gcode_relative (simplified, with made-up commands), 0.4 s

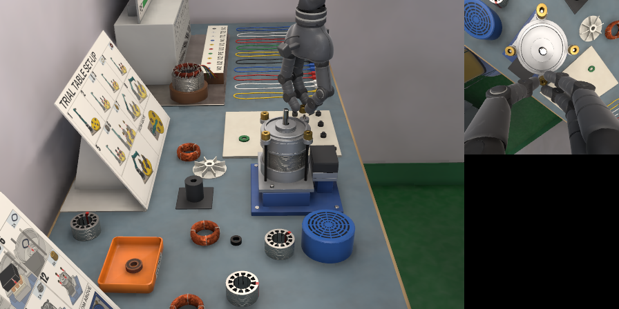R 639 -241 201, 2 -2 -100, 87 -49 3, 4, tips 0 -15 177, 15 13 179, -15 9 177. Base. Camera 383 782 727, 33 -78 -53, -93 -37 -3

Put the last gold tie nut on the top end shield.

G91 G1 X-2.1 Y-3.6 Z-3.7 A0.0 B0.0 C-0.2 S0.0
